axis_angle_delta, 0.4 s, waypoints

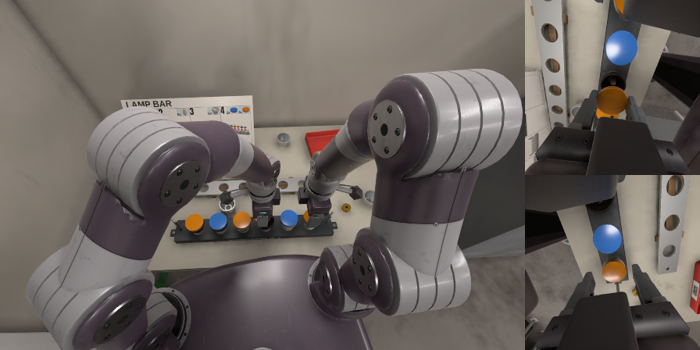R 266 -203 129, 1 0 -100, 99 -14 1, 69. L 287 -65 125, -1 0 -100, -99 14 1, 52. Base. Camera 10 -15 741, 55 -10 -83, -19 -98 0

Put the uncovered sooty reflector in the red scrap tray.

right position: 1.6 11.9 -0.5; rotation: -0.73 0.03 0.68 0.1
left position: 1.5 11.7 1.1; rotation: 0.98 0.04 -0.21 0.1; gripper: 4.2
base: 0.0 0.0 0.0
